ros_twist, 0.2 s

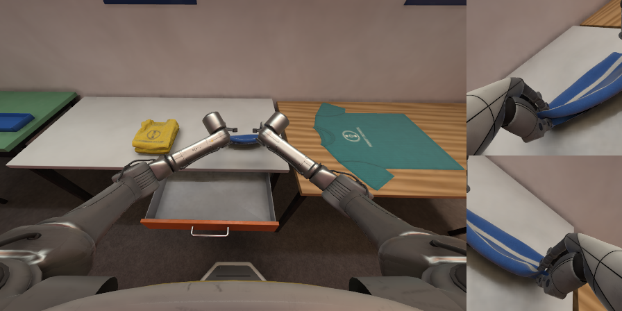R 761 -160 887, 4 0 -100, 100 0 4, 1, tips 18 48 131, 25 63 135, 6 65 135, -11 60 131. L 760 60 889, 3 -1 -100, -100 0 -3, 0, tips 18 -48 132, 26 -63 135, 7 -63 135, -11 -59 131. Base. Head 0 50. Camera 134 0 1502, 64 0 -77, 0 -100 0

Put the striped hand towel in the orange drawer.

right_twist: {linear: {x: 0.002, y: 0.005, z: 0.135}, angular: {x: 0.00, y: 0.10, z: -0.01}}
right_gripper: {position: 0.000}
right_thumb: {thumb_x: 0.000, thumb_y: 0.000, thumb_z: 0.000}
right_index: {index_x: 0.000, index_y: 0.000, index_z: 0.000}
right_middle: {middle_x: 0.000, middle_y: 0.000, middle_z: 0.000}
right_ring: {ring_x: 0.000, ring_y: 0.000, ring_z: 0.000}
left_twist: {linear: {x: 0.004, y: 0.010, z: 0.126}, angular: {x: 0.00, y: 0.10, z: 0.00}}
left_gripper: {position: 0.000}
left_thumb: {thumb_x: 0.000, thumb_y: 0.000, thumb_z: 0.000}
left_index: {index_x: -0.003, index_y: 0.006, index_z: 0.000}
left_middle: {middle_x: 0.000, middle_y: 0.000, middle_z: 0.000}
left_ring: {ring_x: 0.000, ring_y: 0.000, ring_z: 0.000}
cmd_vel: {linear: {x: 0.000, y: 0.000}, angular: {z: 0.00}}
head: {pan: 0.00, tilt: 0.00}
